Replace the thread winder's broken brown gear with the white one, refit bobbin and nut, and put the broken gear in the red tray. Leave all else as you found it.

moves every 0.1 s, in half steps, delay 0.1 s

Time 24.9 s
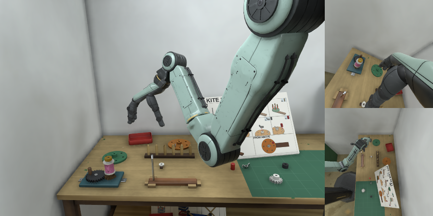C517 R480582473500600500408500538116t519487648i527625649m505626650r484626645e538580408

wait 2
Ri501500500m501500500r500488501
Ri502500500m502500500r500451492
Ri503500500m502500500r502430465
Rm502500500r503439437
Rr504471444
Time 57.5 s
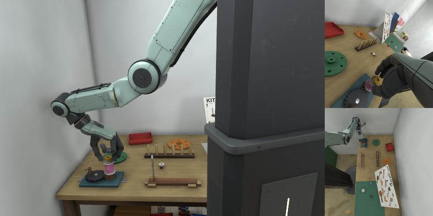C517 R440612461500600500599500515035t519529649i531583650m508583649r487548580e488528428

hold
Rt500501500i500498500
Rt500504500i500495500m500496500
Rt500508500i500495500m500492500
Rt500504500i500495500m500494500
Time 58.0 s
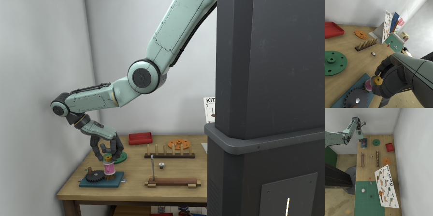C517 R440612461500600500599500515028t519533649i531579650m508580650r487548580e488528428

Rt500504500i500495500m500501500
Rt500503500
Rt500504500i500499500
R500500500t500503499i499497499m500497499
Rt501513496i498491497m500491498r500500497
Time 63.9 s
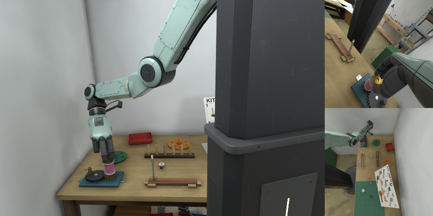C517 R441612462500600500521500402030t520533648i532580650m507582650r487551569e496528444

R502502499499592502500i499501500m501499500r500499506
R502500499499594502500r500499505
R502500499499592502500r500498505
R502502499499590502500i500499500r500499503
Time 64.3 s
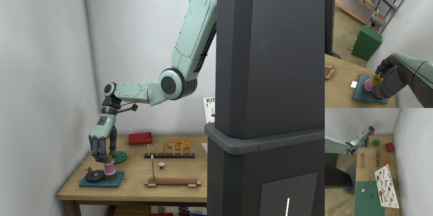C517 R441612461501600500454500411035t520530649i531584650m508583650r487549577e513538436

R502502499502586501500
R502500499502580501500
R501500498501576502500
R501502498501568502500
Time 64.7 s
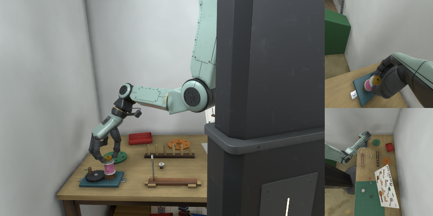C517 R441612461501600499409500458034t520530649i531583650m508583650r487548580e529544422

R501502498502558501500
R501502498502554501500
R500500500502552501500
R500500500502548501500
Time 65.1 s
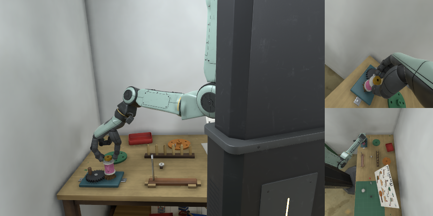C517 R441612461500600499400500504034t520530649i531583650m508583650r487548580e539545413

R501500498502546501500
R501502498502544501500
R500502500500544500500
R501502498500544500500
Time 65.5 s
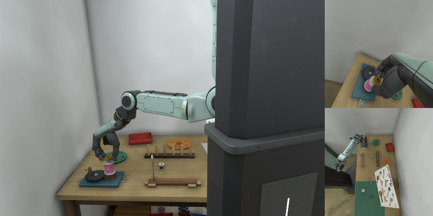C517 R441612461500600500408500540034t520530649i531583650m508583650r487548580e544545410

R499500498500544500500
R498500499500544500500
R498498499502544501500
R500500500501548498500
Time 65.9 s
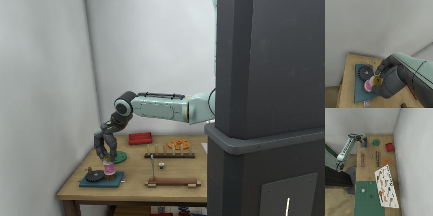C517 R441612461500600499427500568034t520530649i531583650m508583650r487548580e545545410

R500500500501552498500
R498500499500554500500
R498500499500556500500
R498502499501562498500
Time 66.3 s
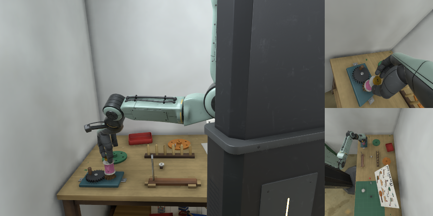C517 R441612461499600500464500593034t520530649i531583650m508583650r487548580e538545412

R498500499499568498500
R498500499498574499500
R498500501499582498500
R498500501499588498500
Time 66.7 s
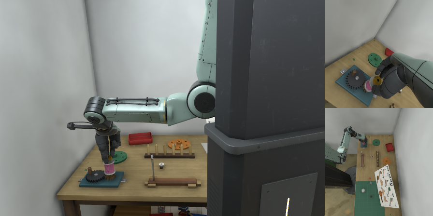C517 R441612461499600500517500599034t520530649i531583650m508583650r487548580e521543415

R498500499499590498500
R498500499499590498500
R498500501497590497500
R499500502496588499500
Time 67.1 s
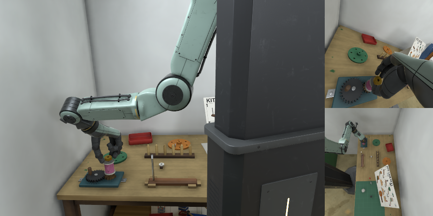C517 R440612461499600501570500571034t520530649i531583650m508583650r487548580e505538418

R499498502496576499500
R502498501496560499500
R502498501496538499500
hold
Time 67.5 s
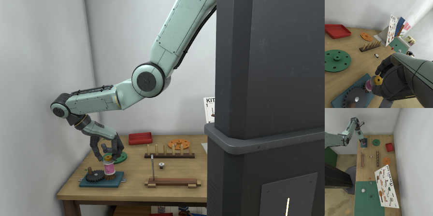C517 R440612461500600501598500522034t520530649i531583650m508583650r487548580e490530426

R500500500498502499500
hold
Rt500501500
Rt500505500i500497500m500496500
Ri500493500m500495500
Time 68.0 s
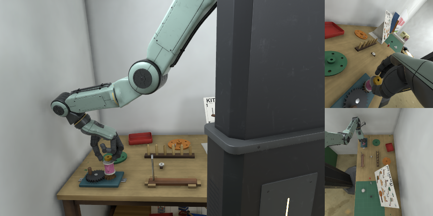C517 R440612461500600500599500515034t520530649i531583650m508583650r487548580e489529428

Rt500505500m500495500
Rt500505500m500495500
Rt500501500i500501500m499500500
Rt500507498i499496499m500497499r500500499
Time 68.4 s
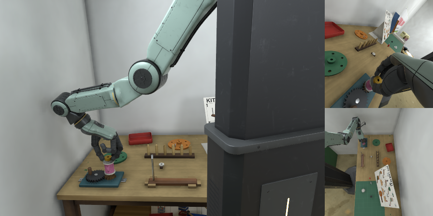C517 R440612461500600500599500515025t520535649i531578650m508578650r487548580e489529428

Rt501517494i499491497m499492496r500500497
Rt501519494i499490497m500491496r500500496
R500500500500486500500t502519494i499490497m500490496
R501498498500464500500r500500496
R501498498500442500500
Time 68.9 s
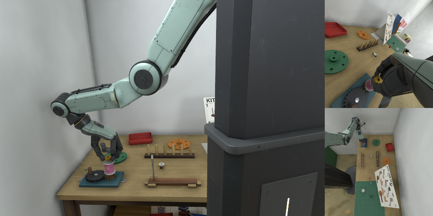C517 R440612461500600499596500528020t521537648i531576649m508577649r487548575e491531426

R501498498502424501500t501519494i498490497r500500497
R501498498501414502500t501522493i498488497m499489496r500501497
R501498498499412502500t501525491i498487496m499488495r500501497
R500500500502410501500r500501497
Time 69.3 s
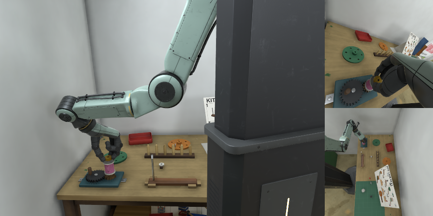C517 R440612461500600499561501579019t521538648i531575650m507576649r487549571e508539418

R502500501502412501500m500488495r500501497
R502498501501414502500
R502498501501418502500
R502498501499424502500t500525491r500502499
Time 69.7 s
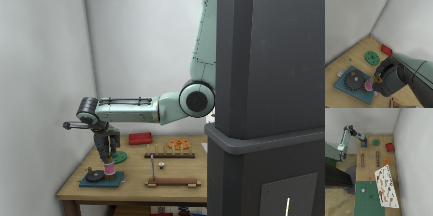C517 R440612460501600500507500600019t521538648i531574649m507576649r487550568e524543414

R501498502499428502500
R501498502501436504500
R501498502501444504500
R501498502499448502500
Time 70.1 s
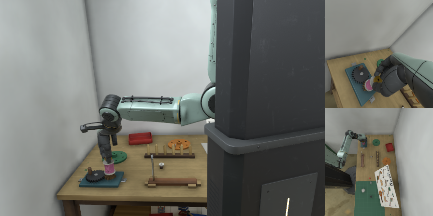C517 R441612460501600500451500587019t521538648i531574649m507576649r487552568e541545411

R499498502499450502500
R499498502499452502500
R499498502499454502500
R499498502498456501500
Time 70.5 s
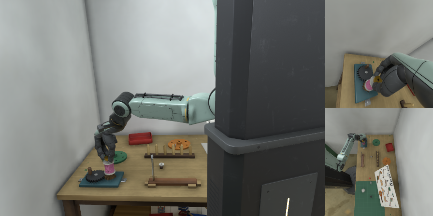C517 R441612460501600501422500563019t521538648i531574649m507576649r487552568e545545410

R499498502498456501500
R499498504499456502500
R499498504499456502500
R499498504498456501500
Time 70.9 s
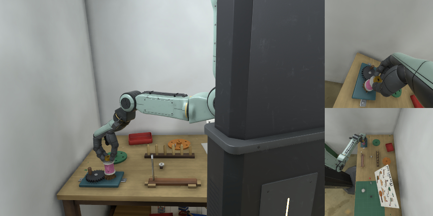C517 R441612460500600501406500533019t521538648i531574649m507576649r487552568e544545410

R499498504498456501500t499525491i497488496
R497498503500452500500
R498498501500446500500
R499498504498444499500
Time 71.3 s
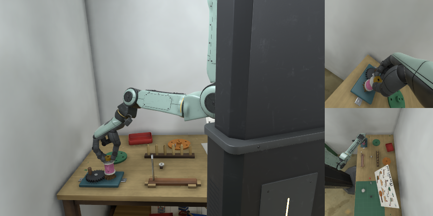C517 R441612461500600501400500501019t521538648i531575649m507576649r487552568e540545412

R497498503496442499500
R497498503498434499500
R497498503498426499500
R497498503498420499500
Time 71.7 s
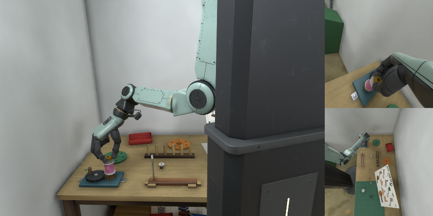C517 R441612461500600501411500454019t521538648i531575649m507576649r487552568e531544420

R497498503498414499500t498524491
R495498503499410498500
R495498503499408498500
R495498503497406497500
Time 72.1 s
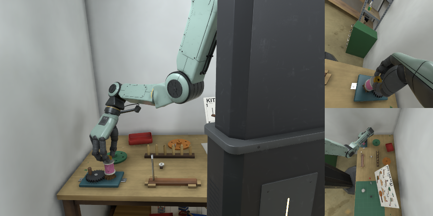C517 R441612461499600501459501409019t520538648i531575649m507576649r487552568e516539434

R496498501499404498500
R496496501499410498500
R496494499499428498500
R496492499499450498500
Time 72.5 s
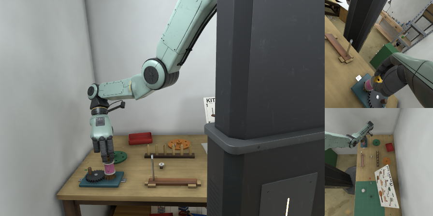C517 R441612462499600500532500405019t520538648i531575649m507576649r487552568e494528443

R498490499501476498500
R498490499
hold
R499496498
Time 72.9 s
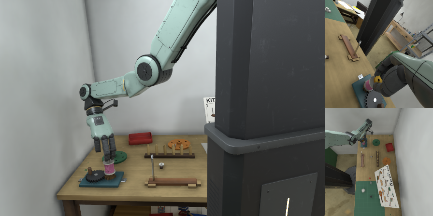C517 R441611462500600500542500409019t519538648i531575649m507577649r487552568e492526443

hold
hold
R500486500498514499500
R500476500498532499500
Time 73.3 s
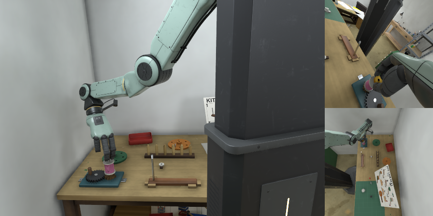C517 R441610462500600500541500409019t519538648i531575649m507577649r487552568e492526443

R503476505500550500500
R509480511500562500500
R512486518500570500500
R513492520500574500500
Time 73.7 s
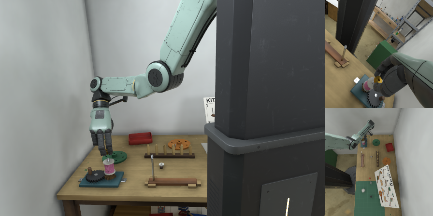C517 R442605463500600500501500400019t518538648i531574649m507577649r487552568e501531442

R513498520499574502500
R513500520499574502500
R513500520500576500500t502523492i498487496m501486495
R513500520500576500500
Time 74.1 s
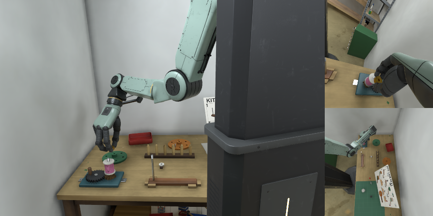C517 R444604468500600500446500416019t518538648i531574649m507577649r487552568e515538437

R513502522502574501500
R513502522502574501500
R513504520502574501500
R513504520502574501500t503524492m499486494
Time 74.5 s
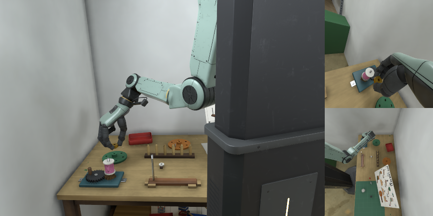C517 R447605473501600499406500465019t518538648i531574649m509578650r487552568e530544424

R515506523502574501500
R513510522502574501500
R511514520502568501500
R510514517502562501500
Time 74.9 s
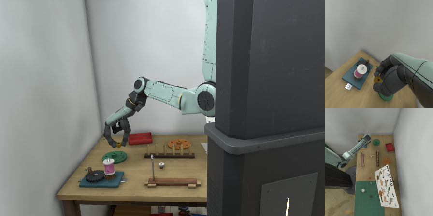C517 R450606478500600499402500520019t518538648i531574649m508577650r487552568e539545414

R510520515502558499500t504524492
R510532515502552499500
R508540515504548501500
R506554510502538499500
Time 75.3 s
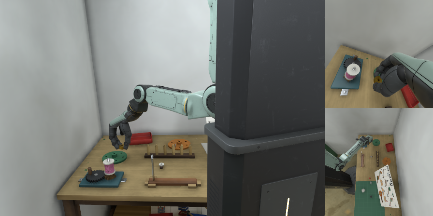C517 R452612481499600499418500558019t519538648i531574649m508577649r487552568e543545410

R503578505502520499500
R501588502
R502578501
R501558498
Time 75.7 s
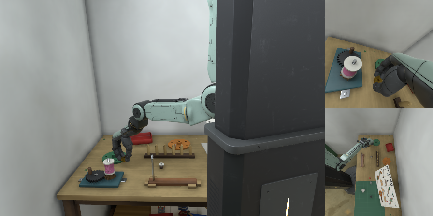C517 R453629482500600499424500565019t519538648i531574649m508577649r487552568e540545412

R501540498
R502524499
R502510501
R500502500
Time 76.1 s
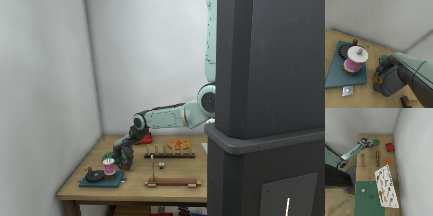C517 R453635482500600500424500565019t519538648i531574649m508577649r487552568e539545414

hold
hold
Rt501513497i498493498m500493498
Rt500501500i500499500m500499500
Rt500499500i500501500m500501500
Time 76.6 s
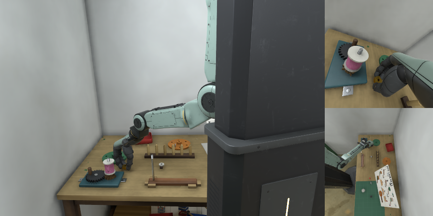C517 R453635482500600500424500565020t519537648i531574650m508577650r487552568e539545414

hold
Ri500501500m500501500
R500496500t500500499i500501500m500501500
R500476500t500495500i500506500m500505500r500500501
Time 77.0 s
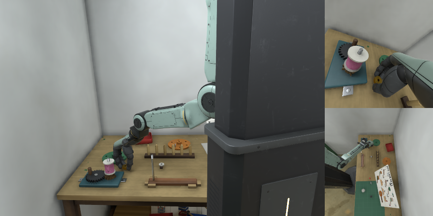C517 R453635482500600500424500565024t519535648i532576650m508579650r487552568e539545414

R500450500t500490500i499511500m500509500r500498505
R500422500t500487501i499513500m500512500r500499506
R499402498t500489500i499511500m500510500r500499506
R492394485498496499500m500505500r500499506
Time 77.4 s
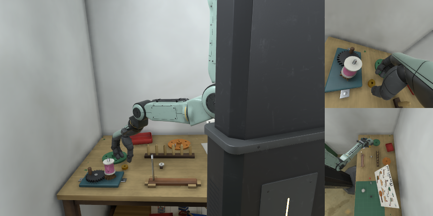C517 R453619482500600500424499565048t519523649i531589650m508591650r487551573e543545410

R480400468498490499500r500498505
R463432438500482500500r500498504
R453472413498474499500
R456516418498476499500r500500502
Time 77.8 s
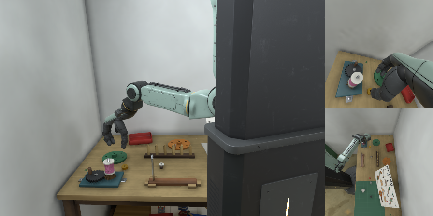C517 R447604472500600501418499557053t519520648i531592650m508592650r487548579e545545409

R464548441498482499500r500500501
R480564468
R492564490
R501552498
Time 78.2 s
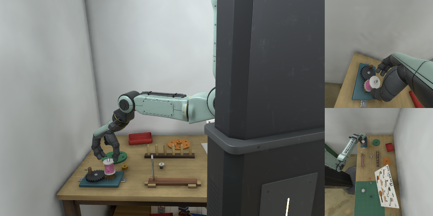C517 R441614461501600500412501548053t519520648i531592650m508592650r487548580e544545410

R502534499
R501518498
hold
hold
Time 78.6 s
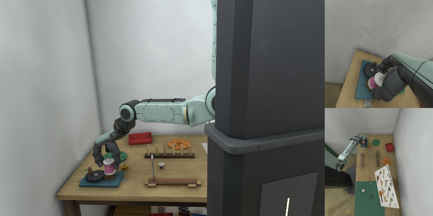C517 R441621461500600500412500548053t519520648i531592650m508592650r487548580e543545410

hold
Rt500501500i500499500m500498500
Rt500505500i500495500m500494500
Rt500508500i500492500m500491500
Rt500511500i500489500m500490500
Rt500510500i500489500m500489500
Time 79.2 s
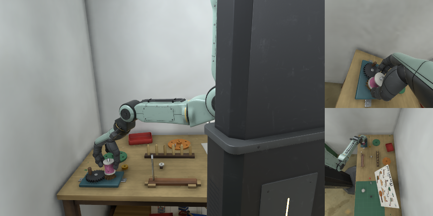C517 R441621461500600500412500548045t519524648i531588650m508587650r487548580e543545410

Rt500509500i500495500m500495500
Rt500497500i500495500m500499499
Rt500502499i500499499m500497498r500500499
Rt501507498i499497499m500495498r500500497
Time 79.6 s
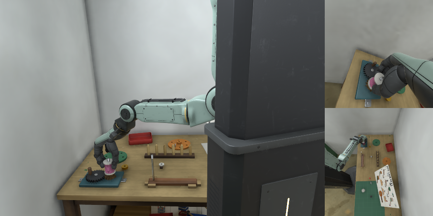C517 R441621461500600500412500548031t519531649i531579650m508581651r487548580e543545410

Ri499497499r500500496
R500496500
R500482500t500507499i500496499m500495499r500500497
R502464501r500500497
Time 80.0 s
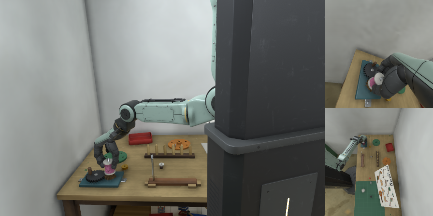C517 R441621461500600500412500548029t520531648i530578650m508580650r487548576e543545410

R502446501r500500497
R500434500500498500500r500501497
R500436500t500508498m500495498r500501497
R500450500t500509498i499496499m500494498r500501497
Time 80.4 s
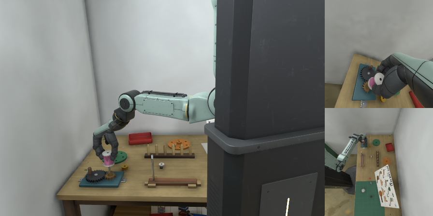C517 R441609461500600500412500547029t520531648i531578649m508579650r487549573e545545409

R500472500t500511498r500501497
Rt500509498r500501497
Rt500507498i500497499m500495498r500501498
Rr500502499
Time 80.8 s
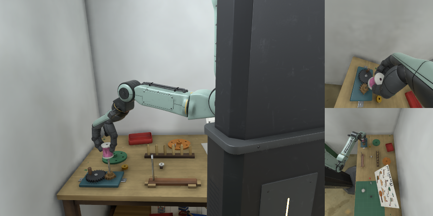C517 R441602461500600500412500547028t520531648i531578649m508579650r487550569e545545409

R503500503500502500500
R517500513500506500500i499498500
R535500524500510500500
R556498538500518500500
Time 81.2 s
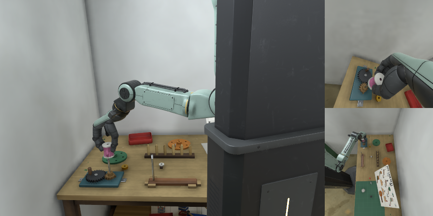C517 R443603463500600500413500550029t520531648i531578650m508579650r487552568e547545408

R573500551500524500500
R584506556501526498500
R586516557502526499500t499509498i500496499m500494498
R572544549502522499500t500511498
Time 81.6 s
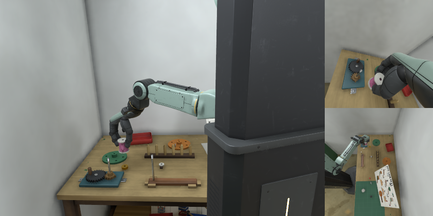C517 R460603474500600499423500564029t520531648i530578650m508579650r487552568e552544401

R552572537501516498500
R528584520501508498500i499496499
R509580506m499493498
R500568500
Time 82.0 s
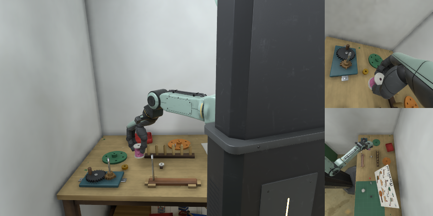C517 R470619480500600499430501571028t519531648i531577650m508579650r487552568e551544401

R498556499
R500540500
R501526498
R500512500t500509498i500497499m500494498
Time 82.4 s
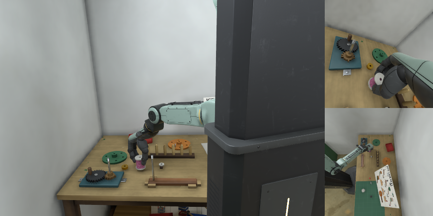C517 R470629480500600499430501571028t519531648i531577650m508579650r487552568e550544403

Rt499507498i500498499m500495498
hold
hold
Rt500504499i500499500m500498499
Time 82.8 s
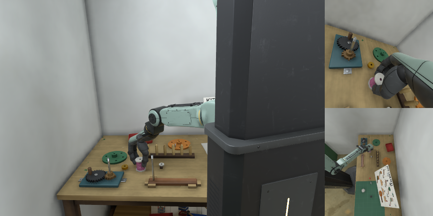C517 R470631480500600500430500571029t519531648i531577649m508579650r487552568e549545403

Rt501500500i500500501m500500501
Ri500501500m500501500
Rt500499500
Rt500499500i500501499m500501499
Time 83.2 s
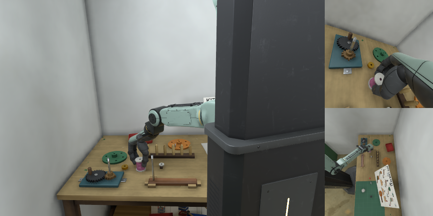C517 R469631480500600500430500571031t519530648i531578650m508580651r487552568e549545403

Rt500499500i500502500m500501500
Rt500495500i500506500m500506500r500500501
Rt500492500i500510500m500509500r500498505
Ri500509501m500509500r500499506
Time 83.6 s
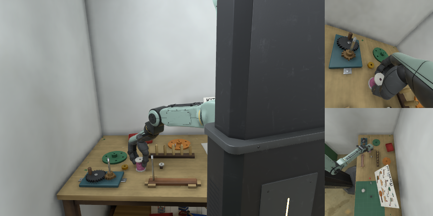C517 R470631480500600500430500571038t519527648i531582649m508584650r487552568e549545403

Ri500506501r500499506
Rt500499501r500499506
Rr500498505
R500488500r500498504
